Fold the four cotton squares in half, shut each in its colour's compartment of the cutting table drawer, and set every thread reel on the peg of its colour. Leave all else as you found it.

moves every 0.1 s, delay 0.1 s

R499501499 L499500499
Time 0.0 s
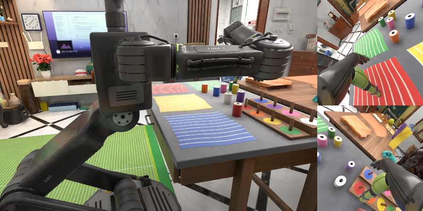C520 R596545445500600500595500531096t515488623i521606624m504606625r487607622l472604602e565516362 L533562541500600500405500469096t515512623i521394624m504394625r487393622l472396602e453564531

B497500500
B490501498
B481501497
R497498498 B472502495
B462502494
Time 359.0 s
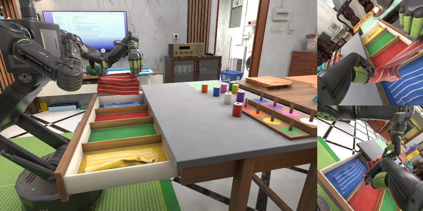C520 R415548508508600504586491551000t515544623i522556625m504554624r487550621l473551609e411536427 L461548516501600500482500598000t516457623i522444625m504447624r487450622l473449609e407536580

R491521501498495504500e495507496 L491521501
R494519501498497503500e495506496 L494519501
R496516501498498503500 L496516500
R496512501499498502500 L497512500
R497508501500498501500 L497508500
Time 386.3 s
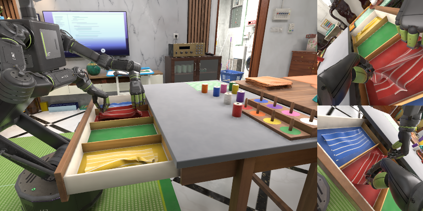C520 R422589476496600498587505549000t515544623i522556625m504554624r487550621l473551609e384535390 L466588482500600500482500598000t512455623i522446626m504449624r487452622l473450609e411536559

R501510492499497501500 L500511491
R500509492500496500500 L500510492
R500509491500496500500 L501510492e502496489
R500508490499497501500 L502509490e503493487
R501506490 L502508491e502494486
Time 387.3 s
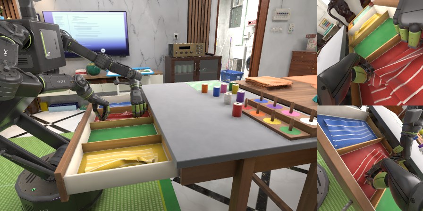C520 R423596467495600496582507557000t515544623i522555625m504554624r487550621l473551609e379530385 L468597473500600500482500598000t512455623i522446626m504449624r487452622l473450609e411533546

L500502498e501497496
L500501500
hold
hold
hold
R502502498500500501500 L499501500
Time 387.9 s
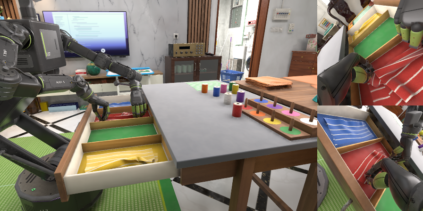C520 R423596466495600496581506558000t515544623i522556625m504554624r487550621l473551609e379530384 L468597472501600500482500598000t512455623i522446626m504449624r487452622l473450609e412533545

R505503496i499492498 L499502499m500501500
R505502497t501504499i499495499m500501500r500503501l499503500 Lt504498499i499504498m500498500r500496500l499496501e502495497
R504500499t501495500i499501499m500504500r500508501l499508500 L499500500t503505501i499499499m500495501r500492500l500494500
R502494501t501488501i499508500m500509501r500514501l499511500 L499493502t503516502i499489500m500487501r500485500l499486501e505492507
R500488503501500499500t501487501i500509500m500508501r500511500l500509500 L498487503t504518502i499488500m500486501r500488500e508489513
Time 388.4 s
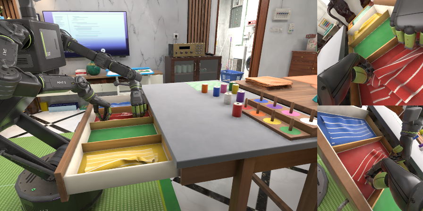C520 R425597465494600496581507558000t514542623i521556625m504556624r487554622l472556609e379529384 L468597472501600500482500598000t512457623i521445625m504446624r487447622l472445609e413531546

R499486503501500498500t500489501r500507499l500508500 L497484504t502515501i500489500m500488501r500491500l500493500e508489515
R499487503501500498500t500497501i500502500m500501500r500502499l501504500 L496485506t500504500i500498500m500497500l501496499
R499490505i500499500 L496488509m500501500
R498493507501500499500t500502500r500499500l500499500 L495492512t500496500i500504500m500504500r500501500l500499500
R498494509i500498500m500499500l500499500e505498502 L494493514500500501500t500494499i500501500m500501500r500503500l500502500
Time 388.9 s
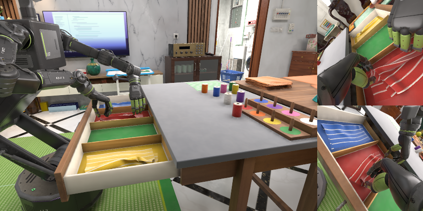C520 R425590467497600498581504558017t515531625i521563626m504563625r487563621l473565609e379528384 L466589475501600500482500598021t515471624i521435625m504435625r487435622l473434609e415527555

R497494510500500499500t500502500i500499500r500498500l500498500 L493492516t500497500i500503500m500503500l500502500
R497494511500500499500t500506499i500497499 L493493516t500497500m500501500l500503500
R497495511t500501500i500499500r500498500 L494494515i500504500m500503500r500502500
R497495510501500499500t500504499i500497500m500498500l500499500 L495494515t500497500i500502500m500501500l500501500
R497495510t500499500i500501500m501500500l500499500 L495493516t500499500i500502500m500503500l500501500
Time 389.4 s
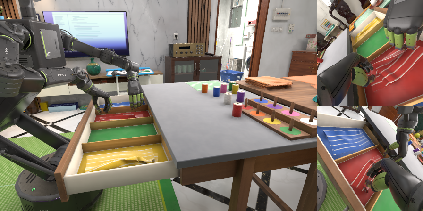C520 R424586472498600499581502558012t515535624i521561625m504562625r487561621l473563609e382529386 L463585483500600500482500598013t515467624i521439625m504438625r487439622l472438609e415526566

R498496508500500499500t500504499i500498499m500499499 L495494513t500496499i500502499m500501500r500501500
R499497506t500499501i500499500m500498500 L495496508t500501500i500501500m499500500
R499499504i500499500m500498500 L497498504t500501500m500501500
Lm500501500
Rt500499500
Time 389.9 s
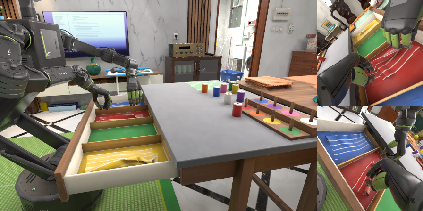C520 R424584475500600500581501558010t515535625i521559625m504559625r487560621l472562609e384530387 L461583488500600500482500598010t515466624i521441625m504440625r487440622l473438609e415526571

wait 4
R499501501
hold
hold
R499503501500498500500r500499500l500499500
R499505500500496500500r500498500l500498500
R499508499499494501500t500505499i500499500m500499500
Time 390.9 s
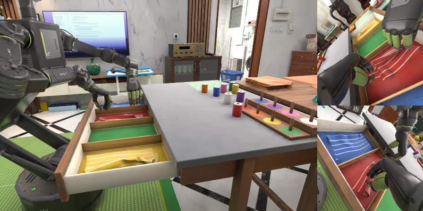C520 R424585475499600500580501560010t515534624i521559625m504559625r487559621l472561609e383530387 L461583488500600500482500598010t515466624i521441625m504441625r487440622l473438609e415526571

R498511499499491501500t500505500i500497500m500496500r500496500l500496500
R498513500499489501500i500496500m500495500r500495500l500495500
R499515499498488501500t500503500i500496500m500495500l500495500
R499516500498489501500t500504500i500496500m500495500r500495500l500495500
R499515500499493501500t500504500i500496500m500496500
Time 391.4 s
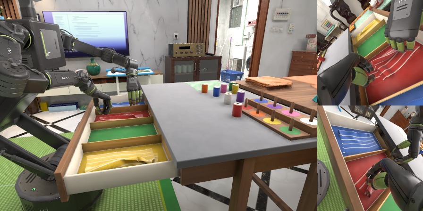C520 R423593474498600496566504575000t515540624i521554625m504553625r487554621l472555609e384529387 L461583488500600500482500598010t515466624i521441625m504441625r487440622l473438609e415526571

R498514500500497501500t500502500m500499500
R498513500500499500500t500504498m500498499r500495500l500497500
R498510500t501509497i499495498m500497499l500496500
R499506500t501513495i499493497m500496498
R499503500m500497499
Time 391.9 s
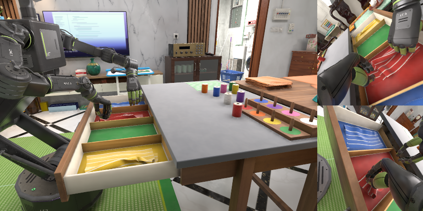C520 R423598474497600496564505577000t515543624i521553625m504550625r487548622l472550609e384531388 L461583488500600500482500598010t515466624i521441625m504441625r487440622l473438609e415526571

hold
R499501501
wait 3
R499501501
R499502501
R500503500
R500503500
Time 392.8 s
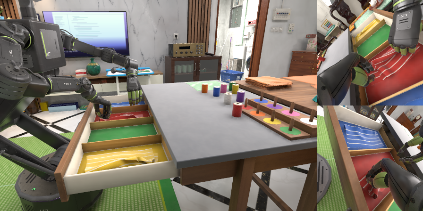C520 R423599474497600496564505577000t515544623i521553625m504550625r487547622l472549609e384531388 L461583488500600500482500598010t515466624i521441625m504441625r487440622l473438609e415526571

hold
R499502501
R499503501
R499503501
R499503504
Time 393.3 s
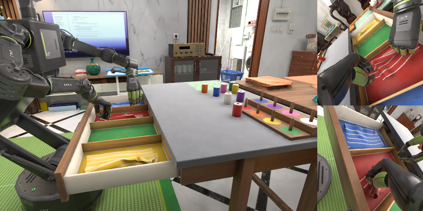C520 R423600474497600496564505577000t515544623i521553625m504550625r487547622l472549609e384532388 L461583488500600500482500598010t515466624i521441625m504441625r487440622l473438609e415526571

R499503508
R498502509
R498502509
R498503510
R498502509
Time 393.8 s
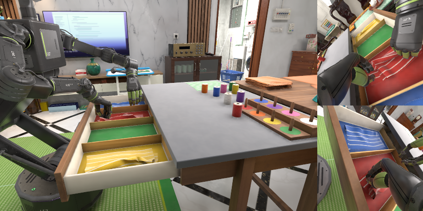C520 R423600478497600496564505577000t514544623i521552625m504550625r487547622l472549609e386534391 L461583488500600500482500598010t515466624i521441625m504441625r487440622l473438609e415526571

R498502509
R498502510
R498502509
R498503509
R498502509
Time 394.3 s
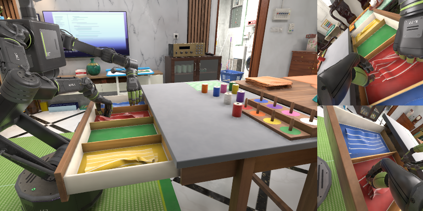C520 R422600483497600496564505577000t514544623i521552625m504550625r487547622l472549609e387537394 L461583488500600500482500598010t515466624i521441625m504441625r487440622l473438609e415526571

R498502509
R498502509
R498502509
R498502509
R498502510
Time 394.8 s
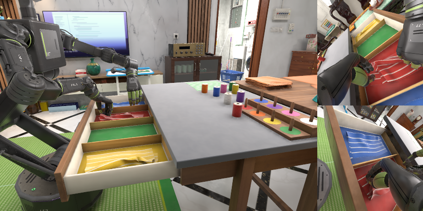C520 R422600487497600496564505577000t514544623i521552625m504550625r487547622l472549609e389539398 L461583488500600500482500598010t515466624i521441625m504441625r487440622l473438609e415526571

R498502510
R498502509
R499502505
hold
hold
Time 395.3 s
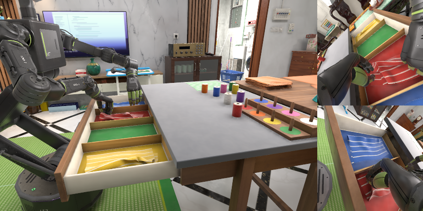C520 R421600491497600496564505577000t514544623i521552625m504550625r487547622l472549609e390541400 L461583488500600500482500598010t515466624i521441625m504441625r487440622l473438609e415526571

R500500500
R500498500500499500500
R500497499500494500500
R500496499500489500500
R500497499501486500500
R499499499501485500500
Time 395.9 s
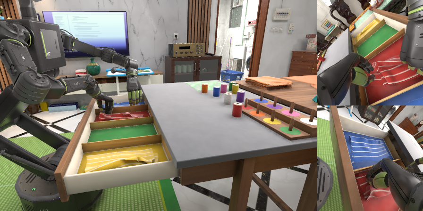C520 R422598490497600496554505584000t514544623i521552625m504550625r487547622l472549609e392537399 L461583488500600500482500598010t515466624i521441625m504441625r487440622l473438609e415526571

R499500499501484500500
R498500500501484500500
R499501500501484500500r500504500l501504500
R499501499501484500500
R499501499501484499500l500503500
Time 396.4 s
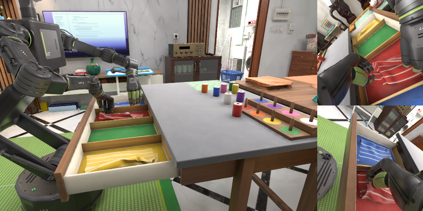C520 R421598490499600497526503596000t514544623i521552625m504550625r487549621l473551609e396530398 L461583488500600500482500598010t515466624i521441625m504441625r487440622l473438609e415526571

R499501499500484499500
R500501498500484500500
R499502498500485500500
R498503499500487500500r500496500l500496500e507493504
R498503500499491500500
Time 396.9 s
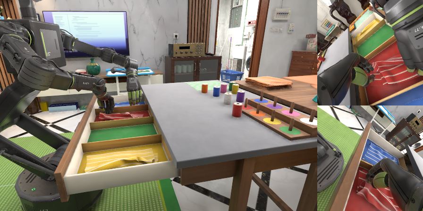C520 R421599489500600498497502600000t514544623i521552625m504550625r487551622l472552609e400526400 L462583488500600500482500598010t515466624i521441625m504441625r487440622l473438609e415525571

R499502500499496500500
R499501500
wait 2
R499501501
R499502501
R499503500
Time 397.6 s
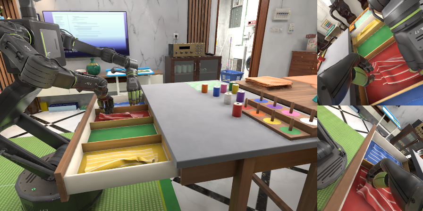C520 R421599489500600497491503600000t514544623i521552625m504550625r487547622l472549609e401526400 L461583488500600500482500598010t515466624i521441625m504441625r487440622l473438609e415525571

R499504500
hold
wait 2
R499502501
R499502500t502509497i500495498m500499499r500501500l500501500
R500502498t501502499i500499499m500503500r500505500l499505500
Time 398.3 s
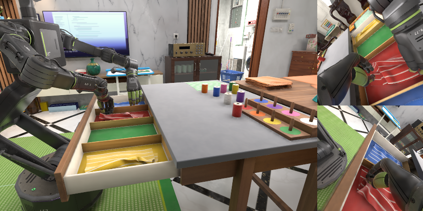C520 R421600488500600497491503600000t514544623i521553625m504550625r487547622l472549609e401526400 L461583488500600500482500598010t515466624i521441625m504441625r487440622l473438609e415525571

R500502496t501490501i500508500m500512501r499515501l499517501
R500501495t500486501i500510500m500512500r500512500l500514500
R500499495t500486501i500511500m500510500r500513500l501513500
R500499496t500487500i500513500m500513500r501510500l501507499
R500499496t500490500i500511500m501514500r500510500l501509500
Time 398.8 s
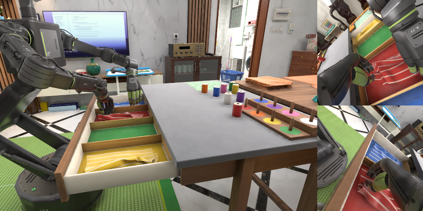C520 R421600486500600497491503600019t515530624i521565625m504563625r487564622l472566609e400526398 L461583488500600500482500598010t515466624i521441625m504441625r487440622l473438609e415525571

R500499495t500491500i500508500m500511500r500509500l500509500
R500499495t500491500i500507500m500510500r500509500l500510500
R500500495t500492500i500506500r500508500l500508500
R500500496t500490500i500509500m500508500r500510500l501508500
R500500496l501506500
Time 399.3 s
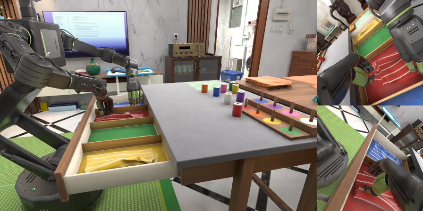C520 R421599483500600497491503600046t515517624i521578625m504578625r487578622l472580609e398525396 L461583488500600500482500598010t515466624i521441625m504441625r487440622l473438609e415525571

R500500495t500490500i500509500m500508500r500509500l500509500
R500500495
R500501496t500491500i500509500m500509500r500509500l500508499
R500501496l500505498
R500501495t500491500i500509500m500509500r500509500l500507497
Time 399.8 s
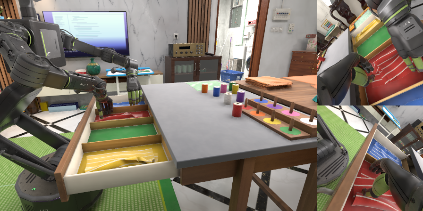C520 R422599480500600497491503600071t515505624i521590625m504590625r487590622l473590609e397524395 L461583488500600500482500598010t515466624i521441625m504441625r487440622l473438609e415525571

R499500495
R499500495t500490500i500508500m500509500r500509500l500507497
R500501496l499507497
R500501497i500504500l499507497
hold
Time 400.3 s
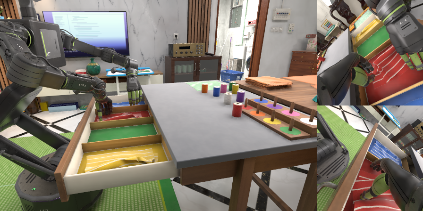C520 R422599477500600497491503600092t515493624i521600625m504600625r487601622l473597606e395523393 L461583488500600500482500598010t515466624i521441625m504441625r487440622l473438609e415525571

hold
hold
hold
R499499501t500503501i500497501m500498501r500493500l500495502 L498503501500500498500
R498496501t501507502i499495501m500497501 L496505502500500496500
R498494501499499499500t500504500i500494500m500494500r500496500l500497501 L494507503501500495500t500496499i500503499m500501500
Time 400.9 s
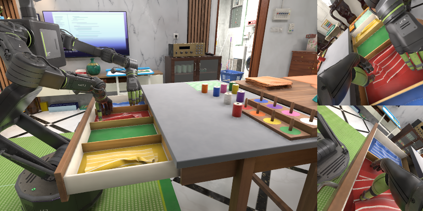C520 R422598477500600497491503600091t515494625i521599626m504600625r487598622l472597606e395523393 L461584488502600500482500598010t515466624i521441625m504441625r487440622l473438609e414526572

R498492501t500508500i500490500m500490500r500492500l500496502 L493508504501500493500t500501500i501500500m500499500r500501500l500501500
R498492500t500506499i500490500m500489500r500490500l500492503 L492509505501500492500t500496499i500502499m500501499
R499493500t500507499i500489500m500488500r500489500l501486503 L491510505501500492500t500500501i500500501m500501500r500502500l500502500e498499512
R498495501t500508499i500490500m500488500r500489500l501485501 L492511504501500492500t500498500i500501500r500501500l500501500
Rt500509500i500490500m500488500r500488500l500489500 L493511503501500493500t500500501m500502501r500501500l500501500
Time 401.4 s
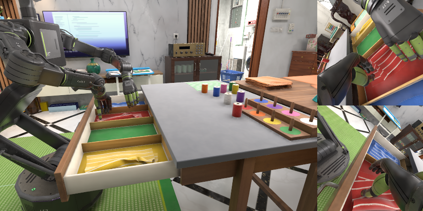C520 R421594477501600496490504599065t515505625i521584626m504585625r487585622l473584610e395521392 L458588490516599502482500598007t515464624i521442625m504442625r487442622l472440609e413527578

R498500500t500510500i500489500m500488500r500488500l500490499 L494511502501500494500t500497499i500502499m500501500
R498502500t500511500i500488500m500488500r500487500l500489500 L495511502501500495500t500501500i500499500
R498505500t500510500i500487500m500488500r500487500l500488500 L496511501501500496500t500500501i500500501
R498508500t500511500i500486500m500488500r500487500l500489500 L497513500t500501501
R499509500t500511500i500493500m500494500r500494499l500495500 L498513500500500499500
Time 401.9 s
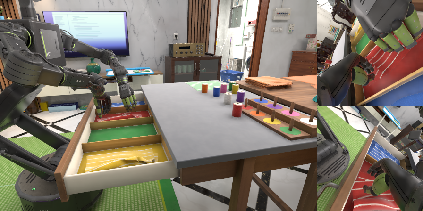C520 R420595477501600496490504599032t515520625i521567626m504567626r487565622l472567609e395522391 L456594491525597504482500598006t515464625i521442626m504443625r487442622l473440609e411530579

R500509500t500512500i500494500m500494500r500496499l500496500 L499511501
R499508501t500504499i500497499m500499499 L498508501
R499506501t501504498i500494498m500496499 L499505501
R499503501t500505500i500499500m500498500 L500503501
Rt500505500i500498500m500499500
